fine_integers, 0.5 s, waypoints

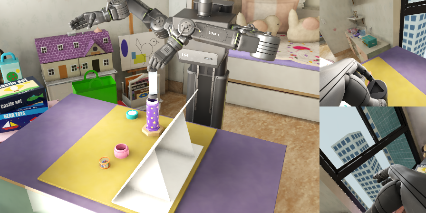R 408 -450 428, 94 -10 -32, -11 -99 0, 81, tips 13 -10 103, 18 89 104, 3 89 105, -11 90 102, -24 88 86. L 458 -89 320, -11 -49 -87, -98 20 1, 24, tips 13 -12 105, 12 -60 105, 5 -38 52, -9 -36 47, -18 -35 43. Base. Camera 1560 408 868, -79 -33 -52, -39 92 0
40778,-45046,42830,25010,-1335,17950,8060,1253,-1030,10331,1776,8899,10427,330,8948,10526,-1055,8991,10218,-2363,8786,8575,45756,-8909,32024,17061,-20867,4410,2423,1288,-1227,10451,1245,-6039,10523,525,-3780,5239,-889,-3567,4666,-1846,-3517,4264,0,0,0

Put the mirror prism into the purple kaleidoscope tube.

40774,-45005,42846,24996,-1311,17948,8060,1253,-1026,10332,1776,8898,10428,330,8947,10526,-1056,8989,10218,-2363,8785,8576,45566,-9028,24075,17050,-20872,4432,899,1272,-2129,10380,1366,-5138,10373,525,-3782,5232,-908,-3589,4639,-1812,-3514,4262,-9,5,0
